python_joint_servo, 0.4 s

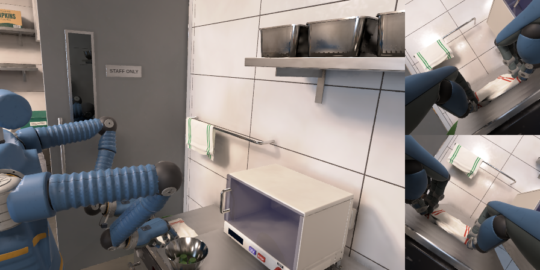R joints 98 15 32 126 -3 93 -36, 617 -103 42, 56 6 -82, 82 7 57, 0, tips 25 61 199, 36 82 200, 7 79 199, -22 81 194. L joints 101 8 27 126 2 94 -29, 617 95 42, 57 -5 -82, -82 7 -57, 0, tips 27 -66 198, 37 -82 199, 7 -82 200, -22 -80 193. Torso joints 209. Camera 90 -1157 859, 54 81 -23, 84 -54 4
right.servo_j([1.709, 0.269, 0.552, 2.203, -0.045, 1.628, -0.633])
right.gripper.move(0.000)
right.move_thumb(0.025, 0.061, 0.199)
right.move_index(0.036, 0.082, 0.200)
right.move_middle(0.007, 0.079, 0.199)
right.move_ring(-0.022, 0.081, 0.194)
left.servo_j([1.767, 0.141, 0.474, 2.196, 0.039, 1.641, -0.497])
left.gripper.move(0.000)
left.move_thumb(0.027, -0.066, 0.198)
left.move_index(0.037, -0.082, 0.199)
left.move_middle(0.007, -0.082, 0.200)
left.move_ring(-0.022, -0.080, 0.193)
torso.move(0.209)

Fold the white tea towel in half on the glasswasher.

right.servo_j([1.690, 0.260, 0.545, 2.201, -0.052, 1.654, -0.630])
right.move_thumb(0.030, 0.098, 0.186)
right.move_index(0.035, 0.062, 0.192)
right.move_middle(0.008, 0.071, 0.196)
left.servo_j([1.746, 0.133, 0.469, 2.193, 0.035, 1.665, -0.494])
left.move_thumb(0.030, -0.095, 0.186)
left.move_index(0.036, -0.066, 0.192)
left.move_middle(0.008, -0.071, 0.195)
